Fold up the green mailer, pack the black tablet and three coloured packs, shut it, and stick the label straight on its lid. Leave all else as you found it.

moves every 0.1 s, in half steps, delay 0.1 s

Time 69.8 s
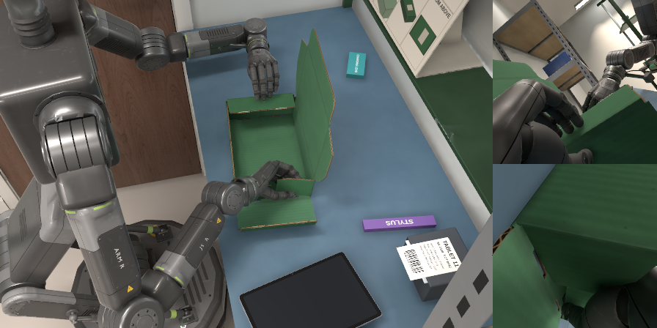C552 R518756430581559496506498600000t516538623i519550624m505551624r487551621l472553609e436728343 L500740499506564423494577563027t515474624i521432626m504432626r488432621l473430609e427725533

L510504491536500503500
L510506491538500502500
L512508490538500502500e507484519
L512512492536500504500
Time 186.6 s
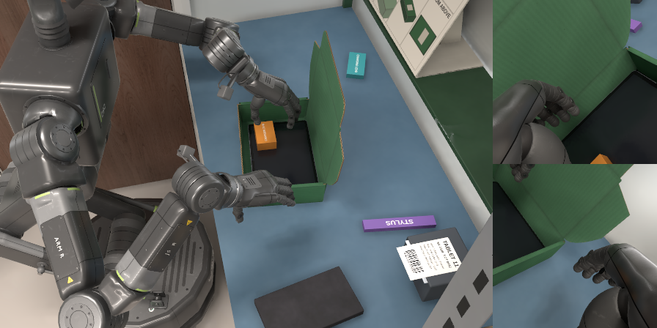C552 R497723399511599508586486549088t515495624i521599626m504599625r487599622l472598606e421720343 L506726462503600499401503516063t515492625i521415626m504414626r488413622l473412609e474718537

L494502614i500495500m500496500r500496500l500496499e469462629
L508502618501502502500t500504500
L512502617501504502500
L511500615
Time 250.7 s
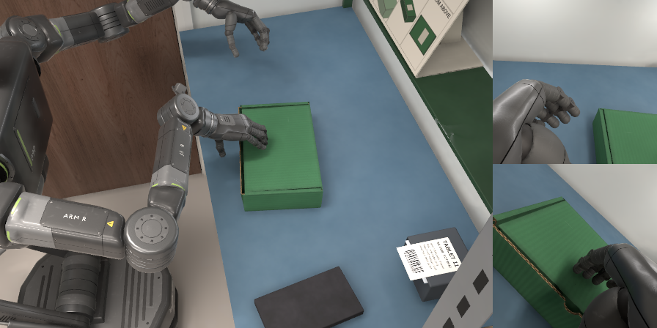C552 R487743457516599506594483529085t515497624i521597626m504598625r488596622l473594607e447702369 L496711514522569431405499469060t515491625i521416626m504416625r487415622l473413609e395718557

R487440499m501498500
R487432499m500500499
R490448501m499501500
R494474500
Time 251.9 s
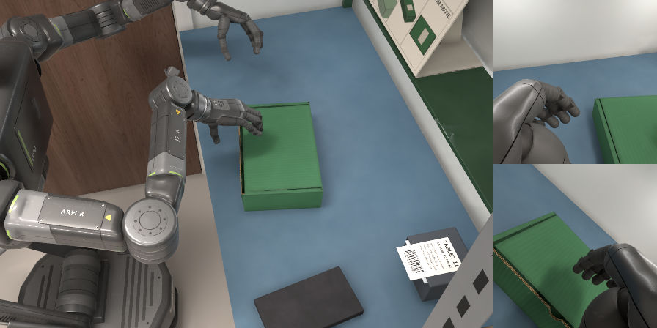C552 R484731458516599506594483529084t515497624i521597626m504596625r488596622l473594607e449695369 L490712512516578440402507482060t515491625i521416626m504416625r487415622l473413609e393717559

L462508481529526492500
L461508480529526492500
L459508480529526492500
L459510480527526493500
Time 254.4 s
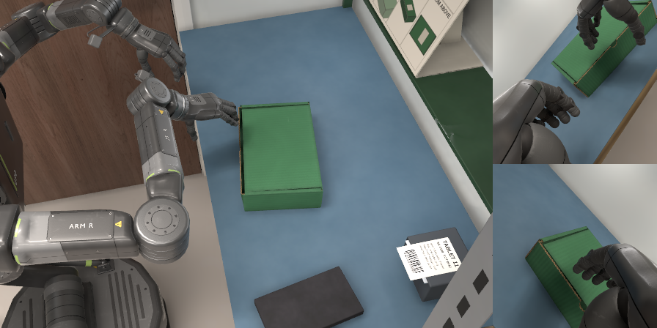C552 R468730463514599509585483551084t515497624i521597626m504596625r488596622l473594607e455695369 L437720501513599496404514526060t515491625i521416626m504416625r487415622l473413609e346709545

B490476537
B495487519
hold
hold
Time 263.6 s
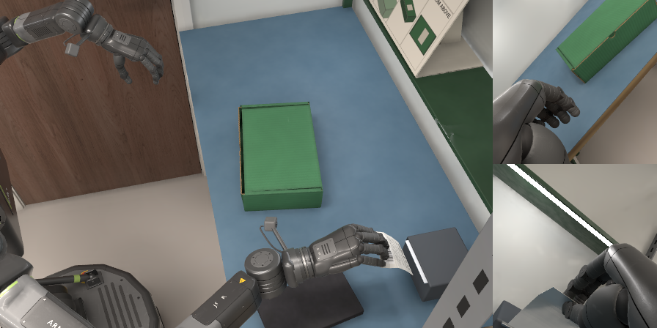C552 R552718372585550516549414509000t515540624i521552625m504552625r488550621l472549609e444705307 L426721499514599498402514515060t515491625i521416626m504416625r487415622l473413609e329709532

R453486586500504500500
R449500595500506500500
R450498590500506500500
R449496587500506500500
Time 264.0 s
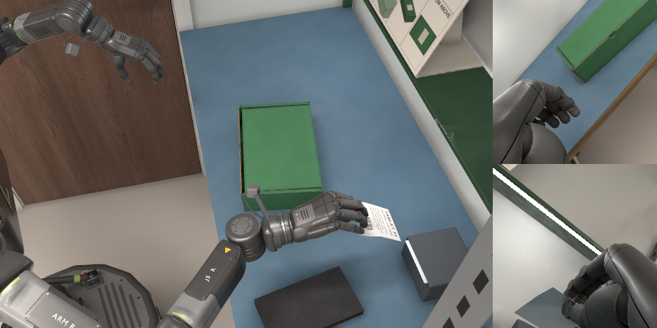C552 R543713388585550514550414508000t515540624i521552625m504552625r488550621l472549609e448705313 L426721499514599498402514515060t515491625i521416626m504416625r487415622l473413609e329709532

R449492587500504500500e522514558
R447494587500504500500e522512564
R447494587500504500500e520514571
R447498587500506500500e517518576
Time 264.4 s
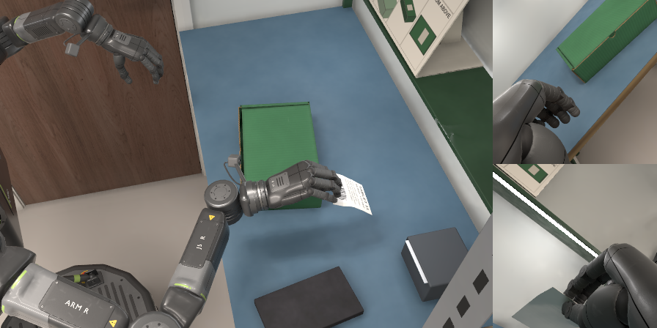C552 R535713403586551511550414506000t515540624i521552625m504552625r488550621l472549609e452709325 L426721499514599498402514515060t515491625i521416626m504416625r487415622l473413609e329709532

R451496584500506500500e514518581
R451494586500506500500e511516586
R451494586500504500500e507512587
R449496587500504500500e502510591
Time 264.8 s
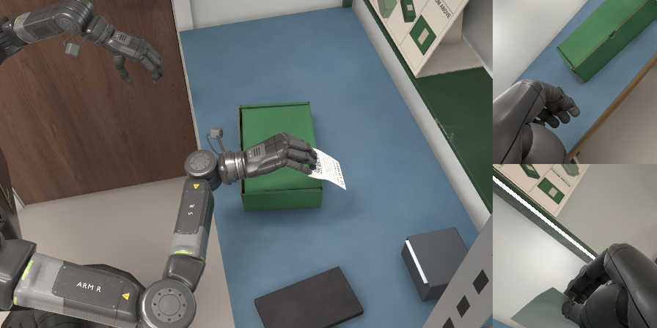C552 R523712423586551507551414504000t515540624i521552625m504552625r488550621l472549609e455712341 L426721499514599498402514515060t515491625i521416626m504416625r487415622l473413609e329709532

R451496584500504500500t502504499e498510592
R451496584500506500500e493508593
R449498585500506500500e487506595
R447498585e481502597
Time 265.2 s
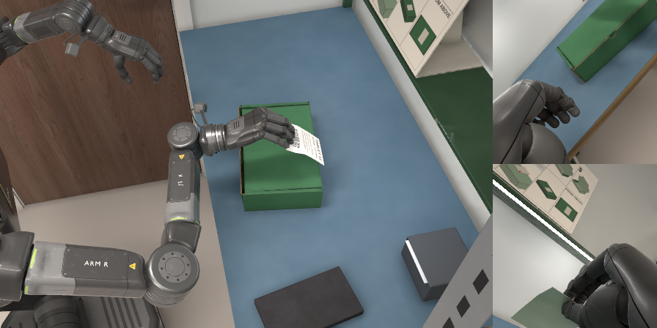C552 R513712441586551504551414503000t515540624i521552625m504552625r488550621l472549609e454714359 L425721499514599498402514515060t515491625i521416626m504416625r487415622l473413609e329709532

R456512574499504498500e477506583
R474536555e476514563
R493552533e479520537
R506556513e484520517
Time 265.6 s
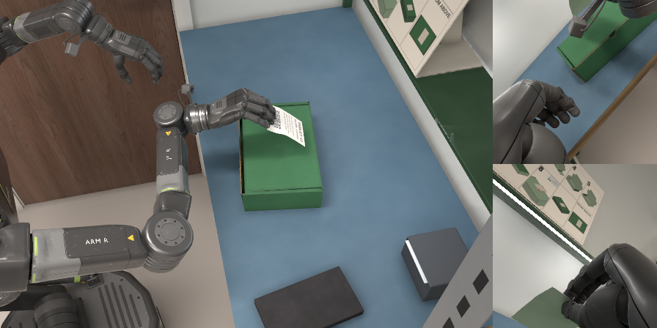C552 R505715457586550501550414501000t516540624i521552625m504552625r488550621l472549609e450716376 L425721500514599498402514515060t515491625i521416626m504416625r487415622l473413609e329709532

R504548501
R493536496
R483528498
R479526500
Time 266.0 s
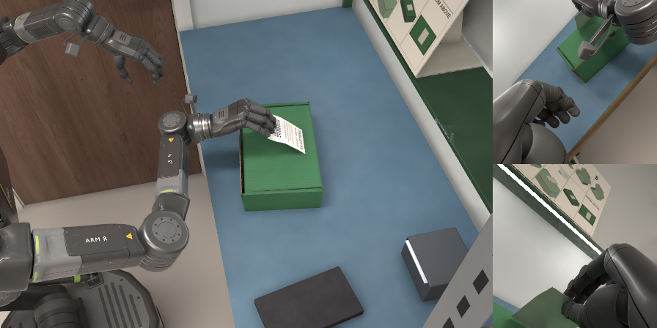C552 R505726458586550501550414501000t516540624i521552625m504552625r488550621l472549609e447720378 L426721499514599498402514515060t515491625i521416626m504416625r487415622l473413609e329709532

R481528499
R483528498
R485528498
R487528497
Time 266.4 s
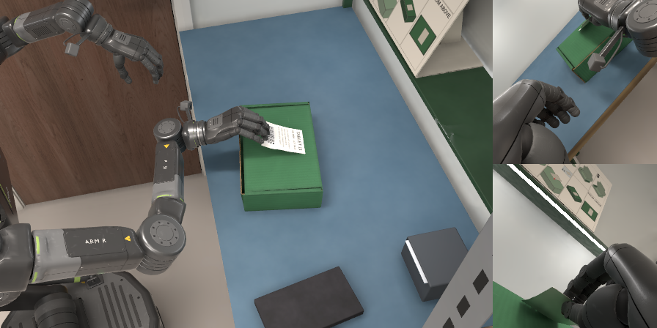C552 R501732459586550502550414501000t516540624i521552625m504552625r488550621l472549609e445723378 L425721499514599498402514515060t515491625i521416626m504416625r487415622l473413609e329709532

R491524498
R495512497
hold
hold
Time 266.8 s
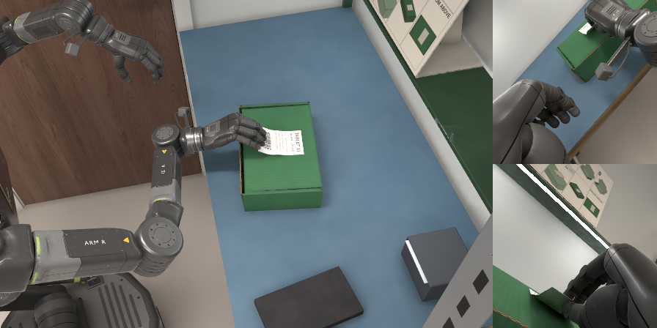C552 R500736459586550502550413501000t516540624i521552625m504552625r488550621l472549609e444726379 L425721499514599498402514515060t515491625i521416626m504416625r487415622l473413609e329709532

hold
hold
hold
R501498496
hold
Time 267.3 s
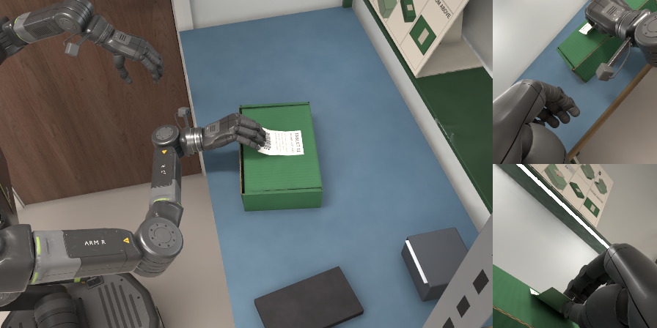C552 R500737459586550502550414501000t516540624i521552625m504552625r488550621l472549609e444726379 L425721499514599498402514515060t515491625i521416626m504416625r487415622l473413609e329709532

hold
hold
R504502507500498515500t502512495i500493497m500496498r500499499
R506504515501498527500t502514495i500492497e503488512
R504502513502498522500t501505498i500498499m500499499r500499500
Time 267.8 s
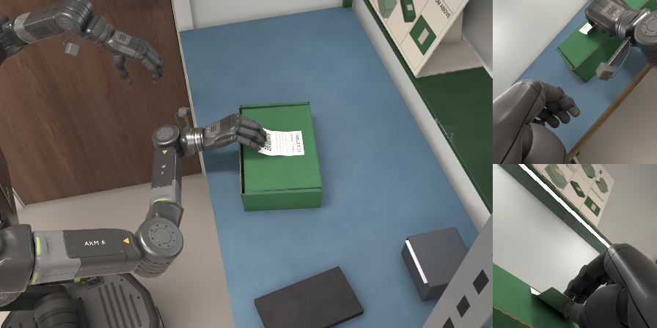C552 R500737459585553502553415502000t515540624i521552625m504552625r488550621l472549609e444726379 L425721499514599498402514515060t515491625i521416626m504416625r487415622l473413609e329709532

Rt500499500i499501500m500501500r500501500l500501500
Rt500498500i499502500m500502500r500502500l500502500
Rt500497500i500503500m500503500r500503500l500503500
Rm500503500
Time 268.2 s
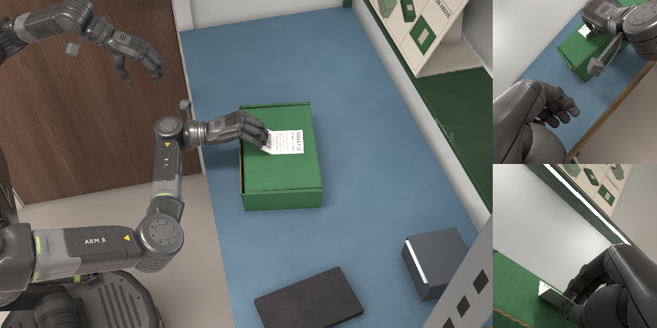C552 R500738461579561503561421502000t516539624i521553625m504552625r488551621l473550609e444724380 L426721500514599498402514515060t515491625i521416626m504416625r487415622l473413609e329709532

R499496498501500502500
R503498497499500513500t499498500l500501500
R505496496499500525500
R507494496499500534500
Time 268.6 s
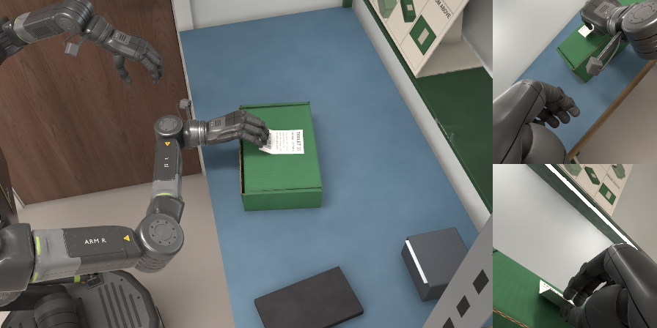C552 R500738461577564503564423502004t516537624i521555625m504555625r488553621l473553609e444724380 L425721499514599498402514515060t515491625i521416626m504416625r487415622l473413609e329709532

R508494498499500535500i500501500m500501500r500501500l500501500
R508496498501500533500
R508496498501500533500t499498500i500502500m500502500r500502500l500501500
R509498495499500535500t499498500e508480508
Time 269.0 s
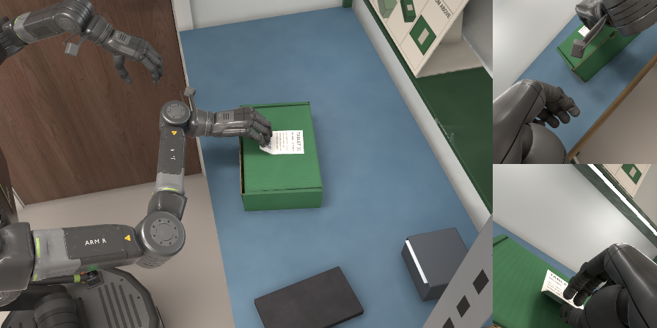C552 R501738461560580502580440502005t516536624i521556625m504556625r488554621l473554609e445722381 L425721499514599498402514515060t515491625i521416626m504416625r487415622l473413609e329709532

R509498495499500535500t499497501i500502501m500503501r500504500l500503500e509476510
R509498495499500534500t498497501i500502500m500502500r500505500l500506500
R511498495499500534500t498497501i500503500m500503500r500505500
R512500497499500535500t498498500l500507500
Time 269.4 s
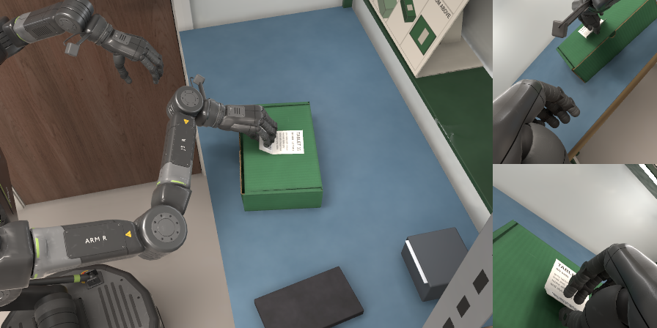C552 R501738461539592502592461503012t516532625i521559625m504559625r488558621l473557609e447718383 L425721499514599498402514515060t515491625i521416626m504416625r487415622l473413609e329709532

R512500497499500535500t498498499i500503500m500503500r500503500l500506500
R512502497499500535500t498498499i500503500m500503500r500503500l500505500
R512502497499500534500t499499499r500503500
R512504497501500533500t499498499i500504500m500504500r500504500l500504500e505460519
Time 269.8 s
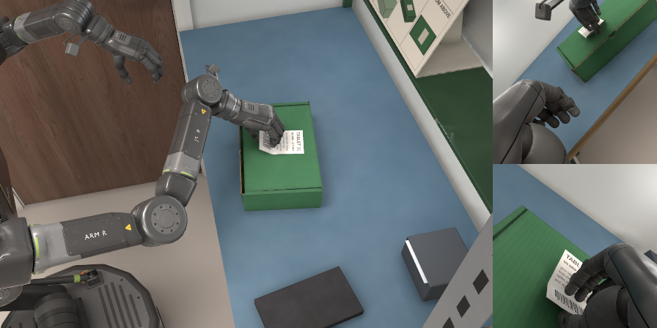C552 R502739461515599501599485503019t515528625i521562625m504562625r488562621l473565609e447713387 L425721499514599498402514515060t515491625i521416626m504416625r487415622l473413609e329709532

R512504497501500533500t499498499i500504500r500504500e509452518
R512502497499500527500t499498499i500504500m500504500r500504500l500504500e505454519
R507502496500500521500t499497499i500505500m500504500r500504500l499504500e502464516
R499502496t500495500i500510501m500508501r500506500l499506500e503482503
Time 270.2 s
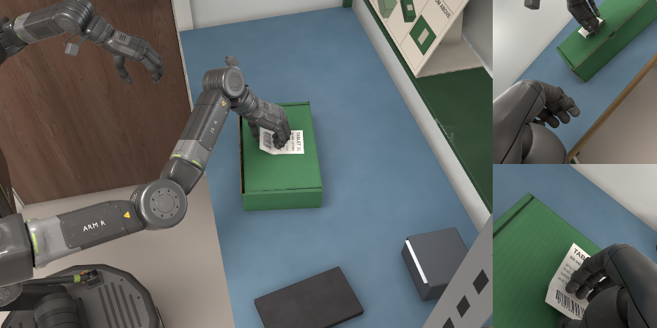C552 R504740461492600501600507503026t514523624i521564624m504566625r487567621l473569609e448705391 L425721499514599498402514515060t515491625i521416626m504416625r487415622l473413609e329709532

R491502496500500500500i500511502m500508501r500504500l500504500e504500491
R484500496501500496500t500488501i500518502m500515501r500508500l500508500
R484502496501500496500t500495501i500514501m500510501r500502500l500502500
R491502496t501495501i500517500m499512500r500506500l500506500
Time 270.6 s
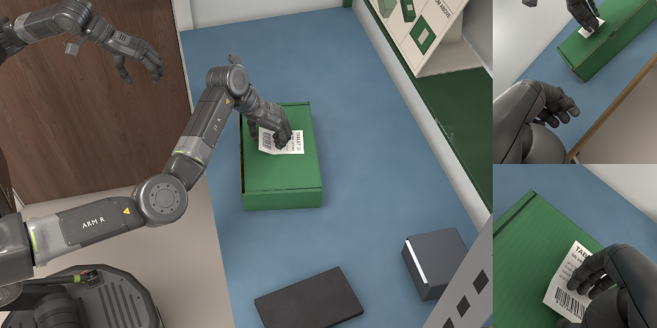C552 R502739461489599501599511503040t514518624i521571625m504574625r487574621l473576609e449703390 L425721499514599498402514515060t515491625i521416626m504416625r487415622l473413609e329709532

R497500497t501500500i500511499m499506500r500503500l500503500
R511494495e503484503
R525490493499502498500t500501500m500501500e505472503
R537490490500502492500i500498500m500499500e505474503
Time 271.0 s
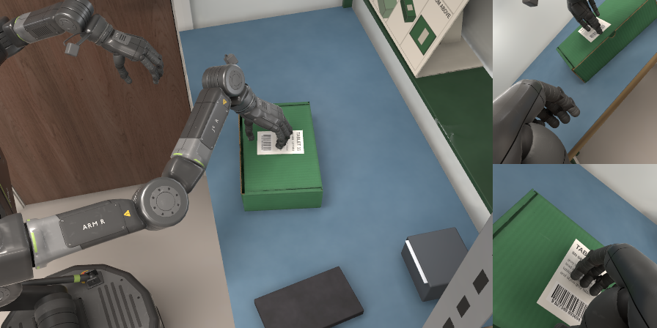C552 R502739461490600501599510503055t515515624i521586625m503584625r487579621l472581609e449703389 L425721499514599498402514515060t515491625i521416626m504416625r487415622l473413609e329709532

R541496491501500487500t500502500i500496501r500499500l500499500
R533504493501500487500i500493501m501496500
R522508496501500489500t500501500m501495500
R508510498i500495500m500495500
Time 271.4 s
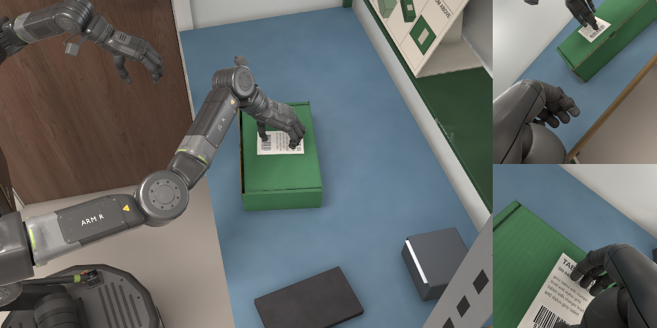C552 R510739460497600501600503503051t515516624i521583625m504582625r487578621l472580609e450700389 L425721499514599498402514515060t515491625i521416626m504416625r487415622l473413609e329709532

R501510498t500499500i500501500m499500500
R497510497t500497500i500503500m500503500r500502500l500502500
Rt500493500i500506500m500507500r500506500l500506500
Rt500491500i501507500m500508500r500509500l500508500
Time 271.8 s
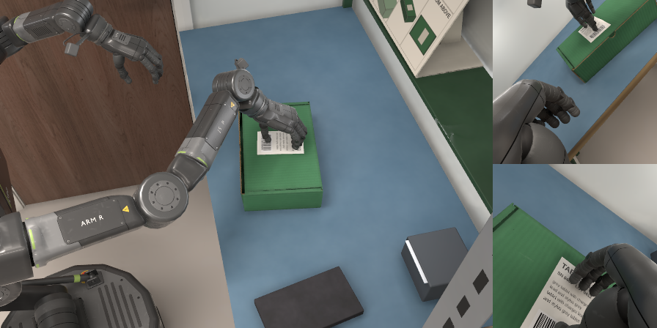C552 R511740460500600502600500503049t515516624i520579625m504579625r487578621l472580609e450701389 L425721499514599498402514515060t515491625i521416626m504416625r487415622l473413609e329709532

Ri501507500l501504500
R501508496i501508500m500505501r500504500l500502500
Ri500508500m500505501l500502500
R501508496i500508500
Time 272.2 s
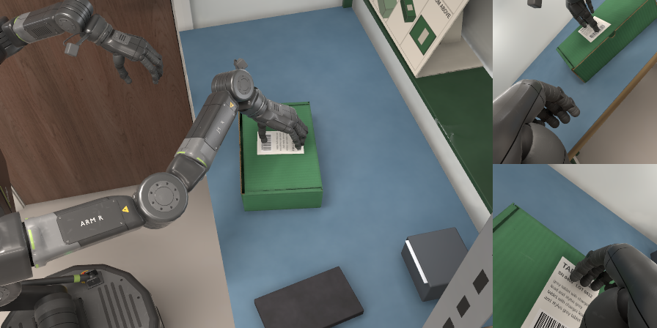C552 R511740460500600502600500503062t515507624i521583625m504585625r487587621l473588610e450701389 L425721499514599498402514515060t515491625i521416626m504416625r487415622l473413609e329709532

Rt500499500i500507500m500507501r500502500l500502499
Rt500493500i500511500m501514501r500507500l500507497
Rt500491500i500512499m501518500r500509500
Ri500506499m501519500
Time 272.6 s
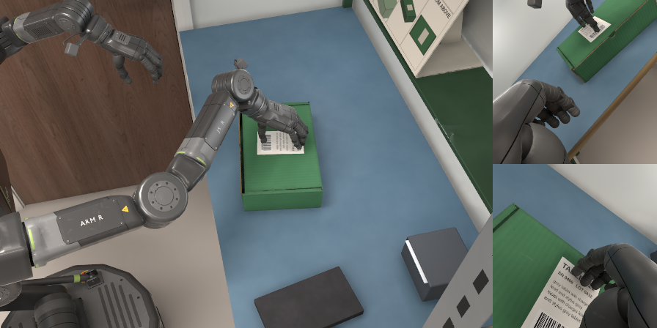C552 R511740460501600502600499503070t515505625i521594625m504586624r487590622l473589609e450701389 L425721499514599498402514515060t515491625i521416626m504416625r487415622l473413609e329709532

R499510496i500499500m500515500l499506498
Ri500496501
hold
R501508496i500498500m500504501
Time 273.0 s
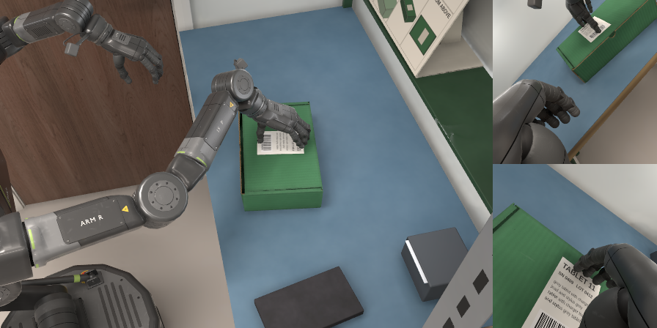C552 R511740460501600502600499503087t515497624i521598625m504601624r487597622l473595607e450701389 L425721499514599498402514515060t515491625i521416626m504416625r487415622l473413609e329709532

R501504496i500499500m500501501
R501492496i500499500m500500501
R500472494m500499501
R499442496m499497501
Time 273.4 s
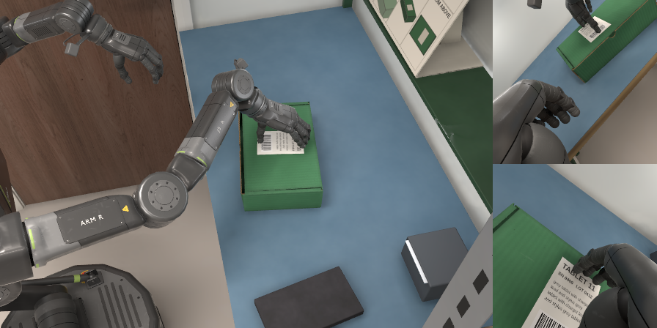C552 R511740460500600501600500503087t515497624i521596625m504603625r487597622l473596607e450700389 L425721499514599498402514515060t515491625i521416626m504416625r487415622l473413609e329709532

R497424497m500494500
R495444497
R497476497
Rm500499500
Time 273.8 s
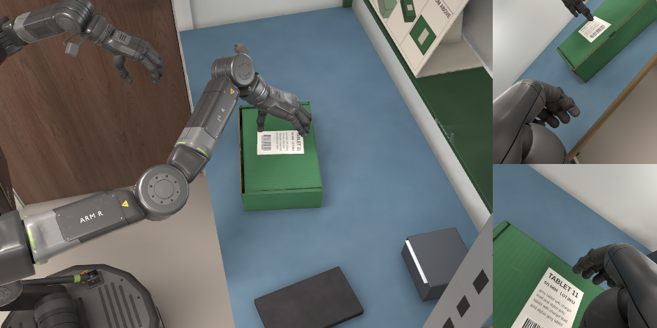C552 R511728460500600502600500503084t515497624i521596625m504597626r487597622l473596607e451695390 L425721499514599498402514515060t515491625i521416626m504416625r487415622l473413609e329709532

hold
hold
R473482485t500494500i500506500m500505500r500506500l499505497
R446470469t500490499i500510499m500510500r500507500l499508496
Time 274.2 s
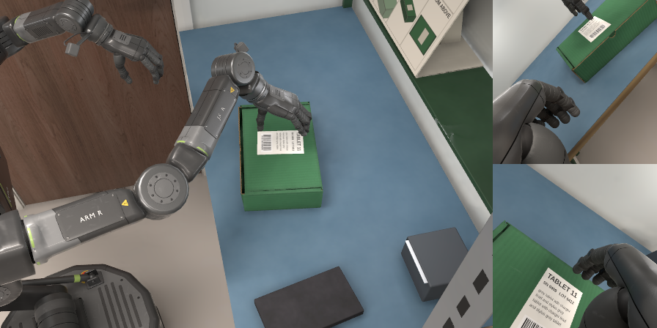C552 R511728460499600501600501503084t515497624i521596625m504596626r487597622l473596607e451695390 L426721499514599498402514515060t515491625i521416626m504416625r487415622l473413609e329709532

R431462459r500507500e522516446
R431462459r500505500e518506453
R431460461e519490455
R434464464e518478460
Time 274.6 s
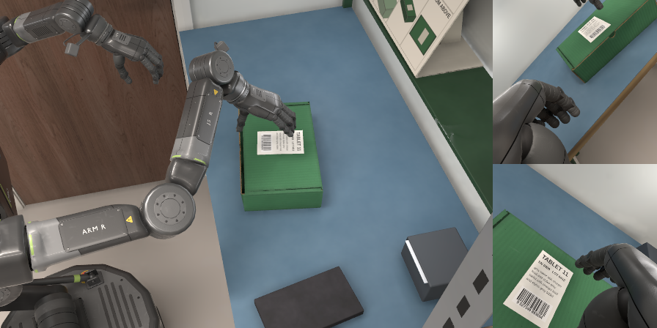C552 R500721453500600502600500503096t515488623i521606624m504606626r487605622l472604603e455698380 L425721499514599498402514515060t515491625i521416626m504416625r487415622l473413609e329709532

R456476475e512478474
hold
hold
hold
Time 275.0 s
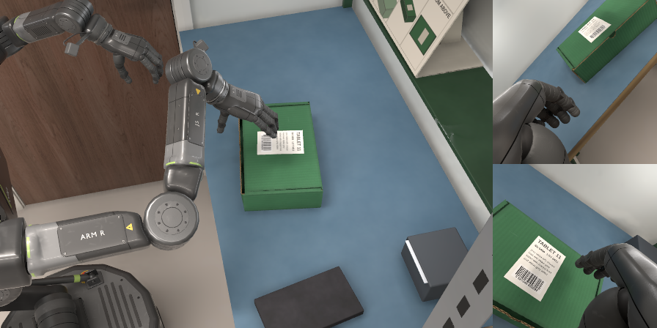C552 R491717449500600502600500503096t515488623i521606624m504606626r487607622l472604602e457695374 L425720499514599498402514515060t515491625i521416626m504416625r487415622l473413609e329709532

hold
hold
hold
hold
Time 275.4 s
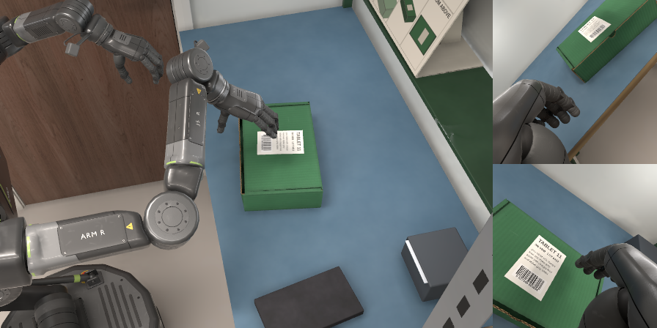C552 R491717449499600501600501503096t515488623i521606624m504606626r487607622l472604602e457695374 L426721499514599498402514515060t515491625i521416626m504416625r487415622l473413609e329709532

hold
hold
hold
hold
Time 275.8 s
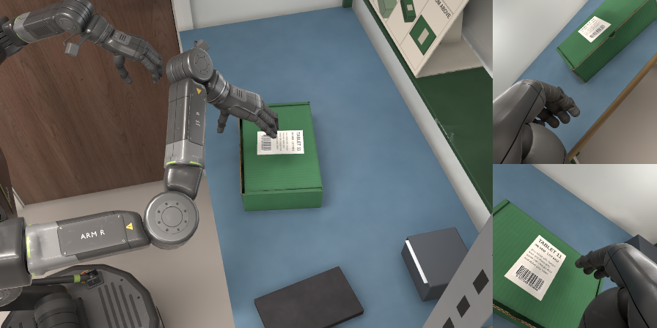C552 R491717449499600501600501503096t515488623i521606624m504606626r487607622l472604602e457695374 L425721499514599498402514515060t515491625i521416626m504416625r487415622l473413609e329709532

hold
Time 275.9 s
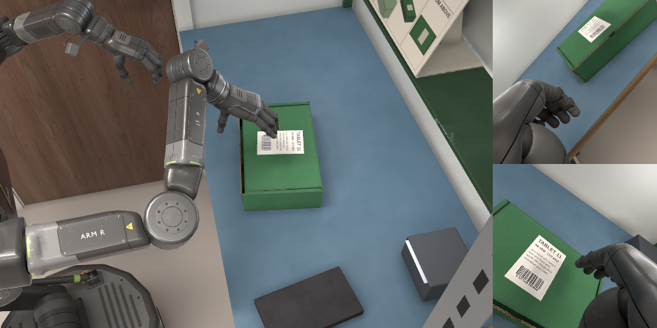C552 R491717449499600501600501503096t515488623i521606624m504606626r487607622l472604602e457695374 L425721499514599498402514515060t515491625i521416626m504416625r487415622l473413609e329709532

hold
hold
hold
hold
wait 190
done
